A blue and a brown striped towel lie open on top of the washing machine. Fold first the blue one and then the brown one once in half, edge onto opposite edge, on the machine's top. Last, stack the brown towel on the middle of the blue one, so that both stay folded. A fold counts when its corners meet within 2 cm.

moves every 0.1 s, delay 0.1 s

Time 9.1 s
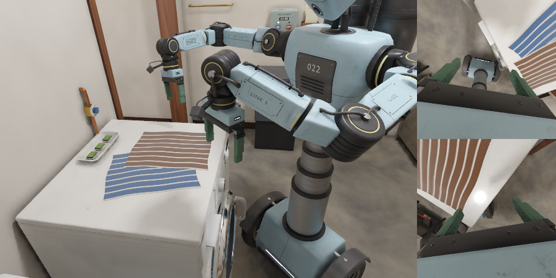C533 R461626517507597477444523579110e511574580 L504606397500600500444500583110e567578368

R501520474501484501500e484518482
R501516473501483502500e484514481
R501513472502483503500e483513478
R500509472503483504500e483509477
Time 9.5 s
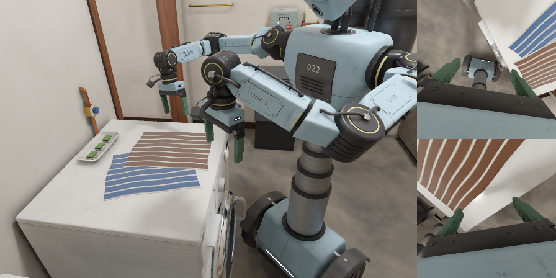C533 R461636504512598481423521561110e502585570 L504606397500600500444500583110e567578368

R499506473503483504500e483504477
R498504474503484504500e484500478
R498502477504485505500e486500479
R498499480504486505500e487497480
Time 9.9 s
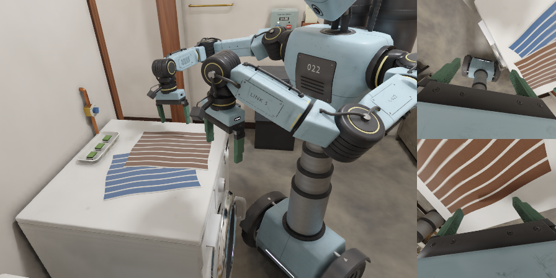C533 R461638494510599488411514543110e497585562 L504606397500600500444500583110e567578368

R498498482504488505500e489494483
R496497485504489505500e490494484
R497497488504491504500e492494486
R497498491503493503500e494495489
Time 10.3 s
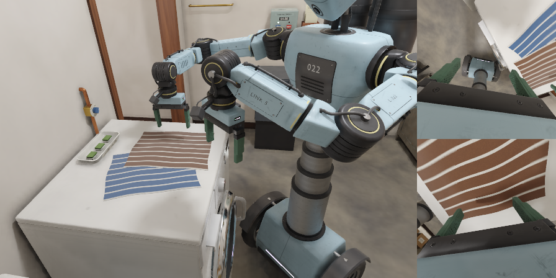C533 R460638486504600495403505525110e492584554 L504606397500600500444500583110e567578368

R498498493502494503500e495495491
R499498496502496502500
R499498498
hold
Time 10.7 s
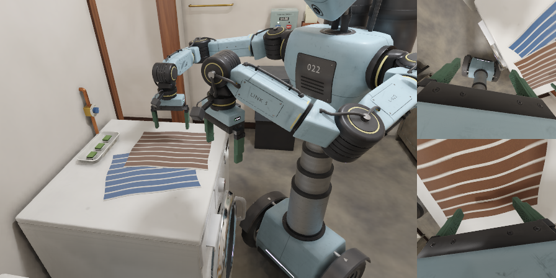C533 R459637482500600500401500516110e490582550 L504606397500600500444500583110e567578368

hold
R500519501500500500470 L523500489e520494477
R500536503 L547500478e543483455
R501533502 L562499470e558471448
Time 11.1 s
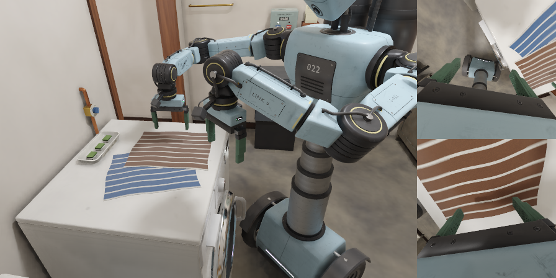C533 R458640483500600500401500516106e490583550 L507606395500600500444500583110e570577364

R501522501 L567499470e567466454
R500515500 L561500474e563475466
R500511500 L550501479e551489478
R500506500 L529501488e529498489
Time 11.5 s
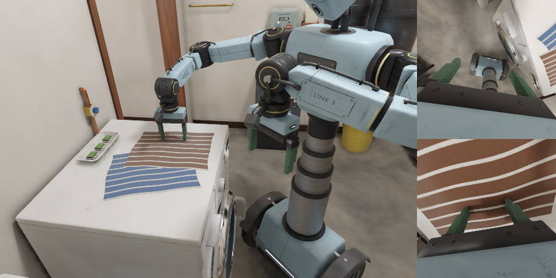C533 R459651483500600500401500516080e490586550 L534606383499600500444500583110e597566345

L509500496
hold
R500505500
hold
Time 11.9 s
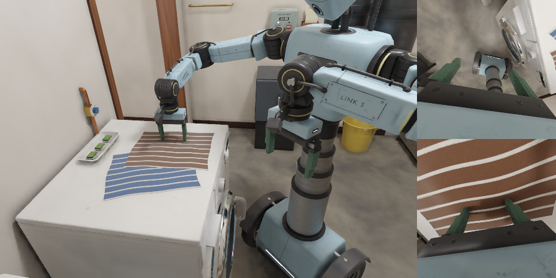C533 R459651483500600500401500516080e490586550 L542606380500600500444500583110e604565342

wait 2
L498500499
hold
L499500500
hold
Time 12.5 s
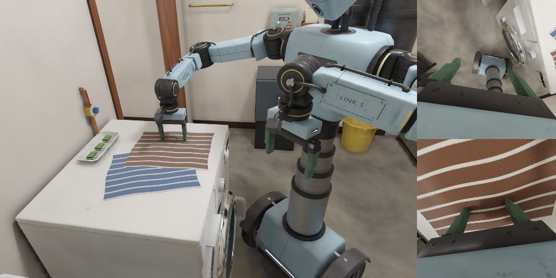C533 R459651483500600500401500516080e490587550 L541606380500600500444500583110e604565342

hold
R502504507 L504500497
R505504515500501500500 L510500495
R508504526500502500500 L515500494
R510504533500502500500 L516500494
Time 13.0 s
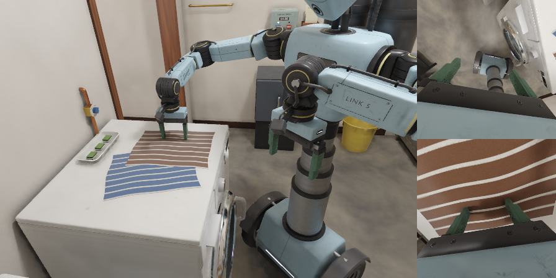C533 R461651489500600500401500517080e493585555 L545606378500600500444500583110e608565341

R511504536500502500500 L516500493
R512504537501502500500 L515500493
R511504534501502500500 L513500494
R509504527501502500500 L510500496
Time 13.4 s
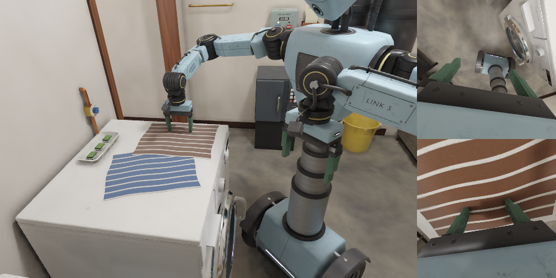C533 R465651502500600500402500520080e498582565 L551606375500600500444500583110e614566340

R505504517 L505500497
L501500499
R501504502
hold
R501502501
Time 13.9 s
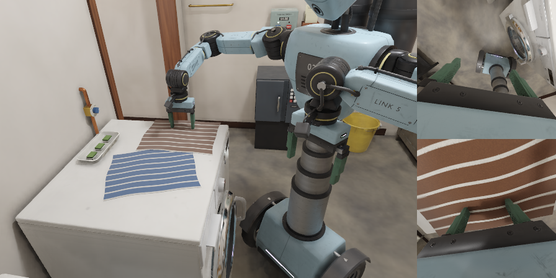C533 R466651507500600500402500521080e502580571 L554606375500600500444500583110e617566339

R499488496
R496473487
R492471477
R489479469500498500500
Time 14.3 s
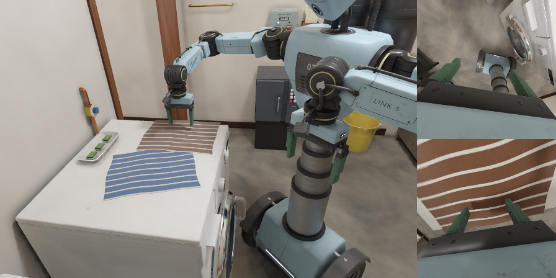C533 R465644503500600500402500521080e501580569 L553606375500600500444500583110e617566339

R484487454500495500500
R480491440500492500500e471508446
R476494429500489500500e471506432
R474494424500488501500e476503424
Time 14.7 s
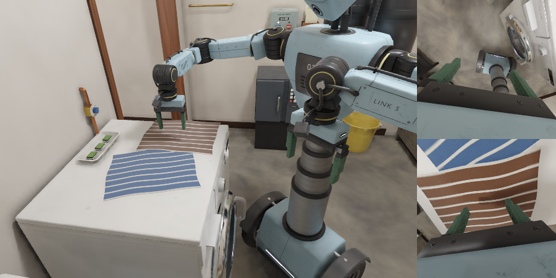C533 R457638481501600500401501512080e490583552 L553606375500600500444500583110e617566339

R474496423500488501500
R476497427500488500500
R480497437500489500500
R484497452499492501500
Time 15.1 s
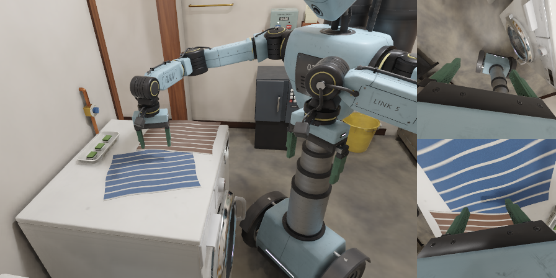C533 R446637446501600501400502492080e484583509 L553606374500600500444500583110e617566339

R490499474499496502500
hold
R498501501
hold
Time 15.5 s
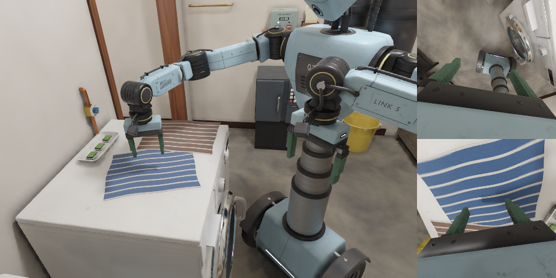C533 R443636439500600500401500488080e485582500 L553606375500600500444500583110e617566339

R499503500500500500500
R499518501
R499534501
R499533501
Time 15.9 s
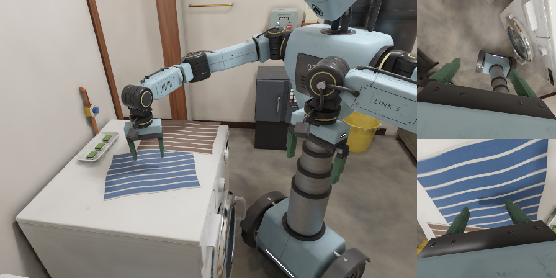C533 R443642439500600500401500488080e485583500 L553606375500600500444500583110e617566339

R499523500
R500515500
R500511501
R500506500
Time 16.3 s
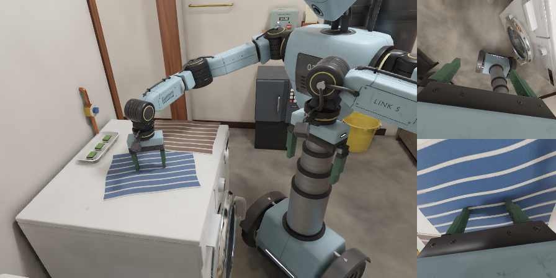C533 R443651439500600500401500488080e487588499 L553606375500600500444500583110e617566339

hold
hold
R503504497500503500500
R507504492500507500500
R515504484500512500500
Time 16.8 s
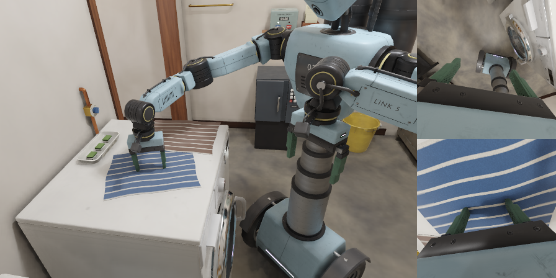C533 R443651439500600500401500490080e487589499 L553606375500600500444500583110e617566339

R522504478500517500500e503501491
R523504477500518500500
R521504479500516500500
R513504487500510500500
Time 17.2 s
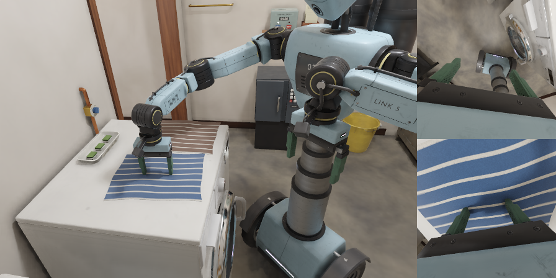C533 R451651431500600500401500512080e488589495 L553606375500600500444500583110e617566339

R505504495500504500500
hold
R501504500
R501504500500500500490
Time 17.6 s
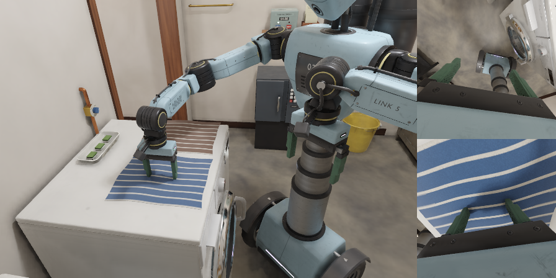C533 R454651428500600500402500521080e489590493 L553606375500600500444500583110e617566339

R501504500500500500490
R501504500500500500490
R500504501500500500490
R500504501500500500490
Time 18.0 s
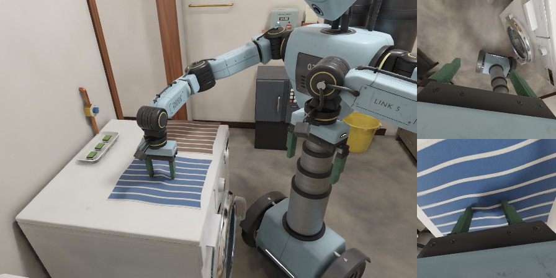C533 R454651427500600500402500521064e489590493 L554606375500600500444500583110e617566339

R500504501500500500490
R500504501500500500490
R500504501501500500490
R500504501501500500490
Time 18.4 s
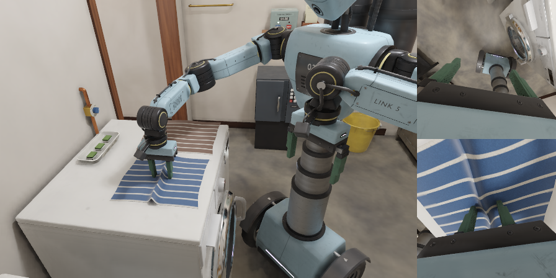C533 R454651427500600499402500521044e489590493 L554606375500600500444500583110e617566339

R500504501500500500490
R500504501500500500490
R500504501500500500490
R500504501500500500490
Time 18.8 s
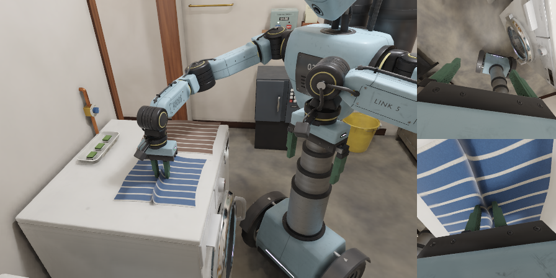C533 R454651427500600500402500521022e489590493 L554606375500600500444500583110e617566339

R499504501501500500490
R500504501501500500492
R500504500500500500494
hold
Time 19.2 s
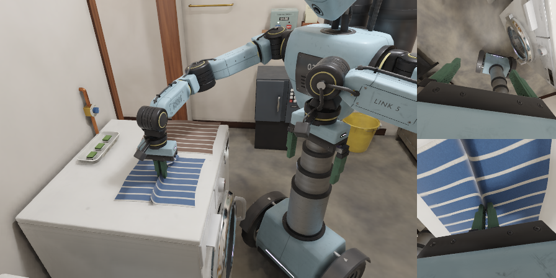C533 R454651427500600500402500521006e489590493 L554606375500600500444500583110e617566339

hold
R500504501
hold
hold
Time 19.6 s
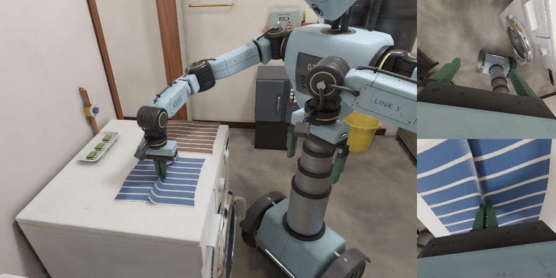C533 R454651427500600500402500521004e489590493 L554606375500600500444500583110e617566339

hold
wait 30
R505491500
R510478499
R514467497500500500495
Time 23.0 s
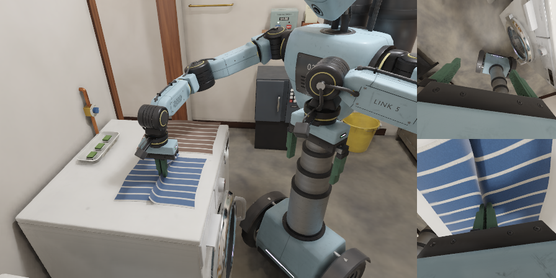C533 R456649427500600500402500521003e488589494 L553606375500600500444500583110e617566339

R517464497
R522463496
R527464495e496483502
R534465494
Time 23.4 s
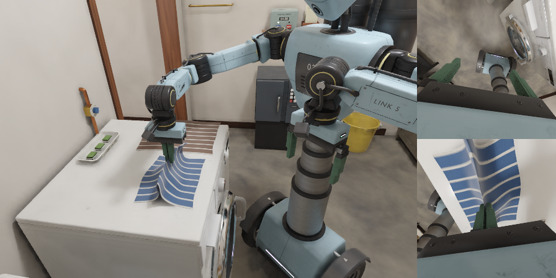C533 R464633426500600500402500521002e486584497 L553606375500600500444500583110e617566339

R539465493
R542469492
R544474491500499499500e501486492
R546481491500497499500e501482492
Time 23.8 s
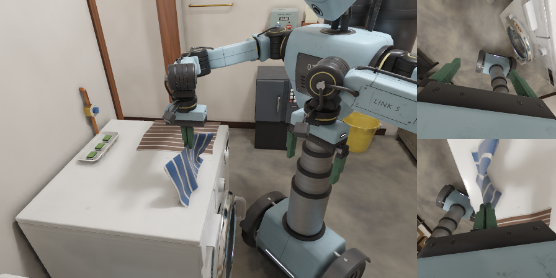C533 R481619422500600499402500521002e486578496 L553606375500600500444500583110e617566339

R548487492500495498500
R550491491500492496500e504493488
R550492490499490495500e504489487
R544494492499490495500e504491488
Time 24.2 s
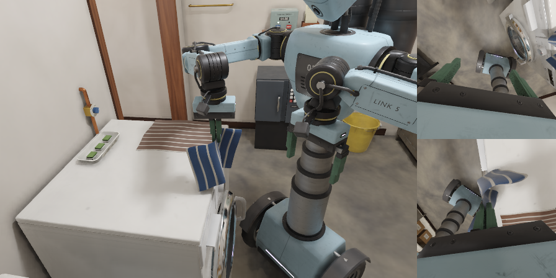C533 R503613418503600499401503511002e487573491 L553606375500600500444500583110e617566339

R535496494499492495500e504499490
R519497496499495497500
R506500499
hold
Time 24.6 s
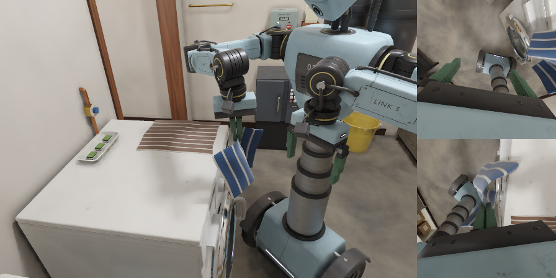C533 R515611416508600498400508501002e489571487 L553606375500600500444500583110e617566339

hold
hold
hold
R500500500
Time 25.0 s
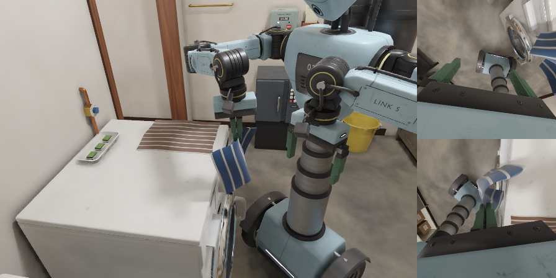C533 R515611416509600498400509501002e488571487 L553606375500600500444500583110e617566339

hold
hold
hold
hold
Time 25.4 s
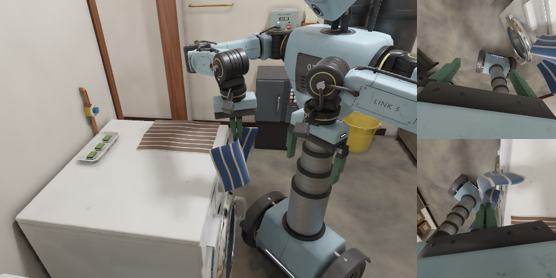C533 R515611416508600498400509502002e488571487 L553606375500600500444500583110e617566339

hold
hold
hold
hold
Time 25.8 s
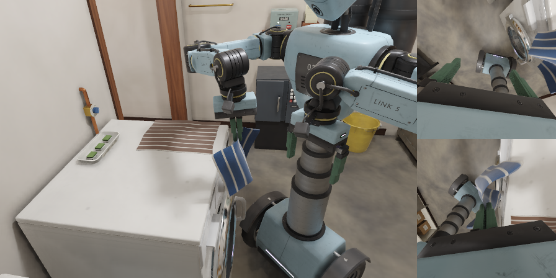C533 R515611416508600498400509502002e488571487 L553606375500600500444500583110e617566339

hold
hold
hold
hold
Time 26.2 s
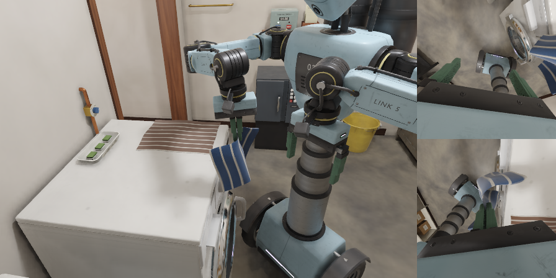C533 R515611416508600498400508501002e488571487 L553606375500600500444500583110e617566339

hold
hold
hold
hold
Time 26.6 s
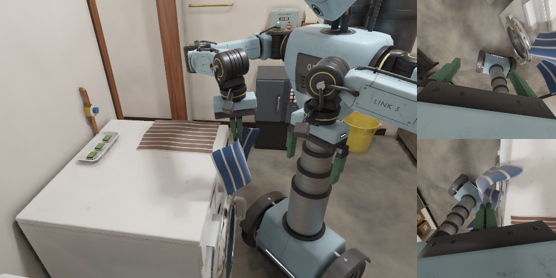C533 R515611416508600498400508501002e488571487 L553606375500600500444500583110e617566339

hold
hold
hold
hold
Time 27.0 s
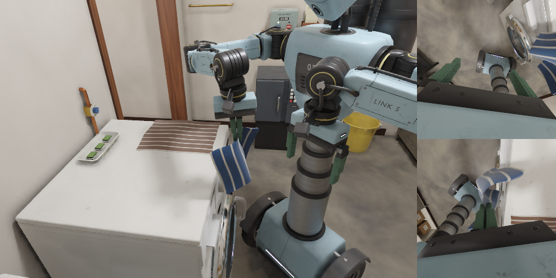C533 R515611416508600498400508501002e488571487 L553606375500600500444500583110e617566339

hold
hold
hold
hold
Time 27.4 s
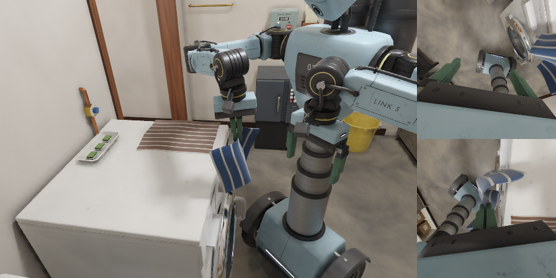C533 R515611416508600498400509501002e488571487 L553606375500600500444500583110e617566339

hold
hold
hold
hold
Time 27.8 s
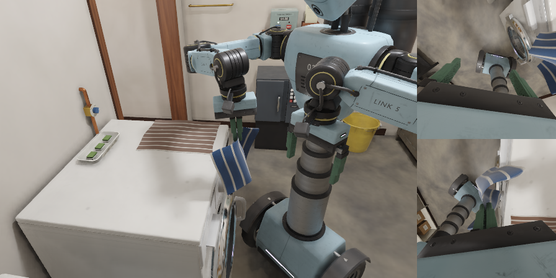C533 R515611416508600498400508502002e488571487 L553606375500600500444500583110e617566339

hold
hold
hold
hold
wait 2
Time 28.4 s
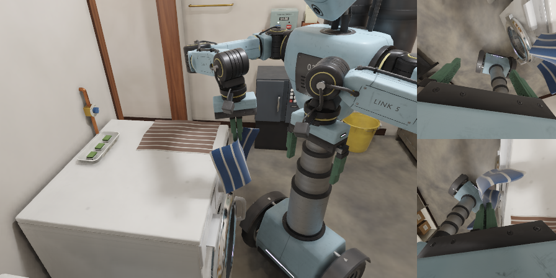C533 R515611416508600498400508501002e488571487 L553606375500600500444500583110e617566339

hold
hold
hold
R500518500499500496500
R500537500498500493500
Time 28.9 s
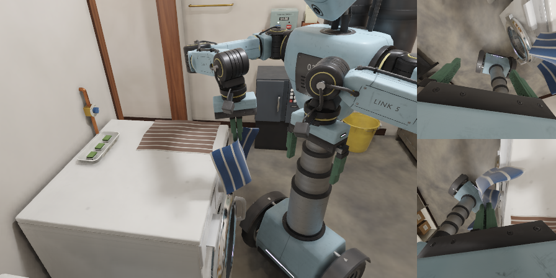C533 R515611416508600498400508501002e488571487 L553606375500600500444500583110e617566339

R499548500498500491500
R499548499498500490500
R497544500498500488500
R493537501497500487500
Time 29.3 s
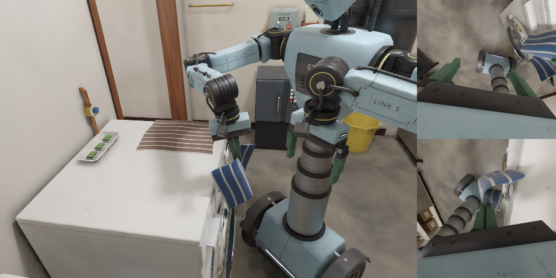C533 R515630416521598496402521501002e488584491 L553606375500600500444500583110e617566339

R482530503497500485500
R473524505497500485500
R467516507498501491500
R466509507500502497500
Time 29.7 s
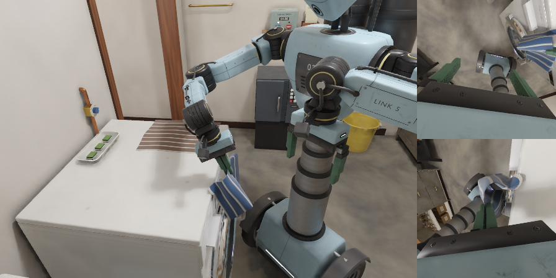C533 R508644418542590492409542500002e489595496 L553606375500600500444500583110e617566339

R466504507501504499500
R466503506502505499500
R465502506503505500500
R465501506503505501500
